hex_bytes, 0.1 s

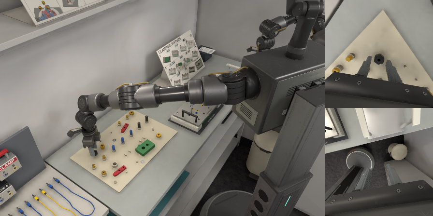R 563 842 1348, 0 100 0, 57 0 82, 44. L -344 997 891, 0 100 0, 0 0 100, 41. Base. Camera 1043, 0 63 78, 100 0 0

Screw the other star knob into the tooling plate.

8008008008008008009A07F68018528008008009FD800800800
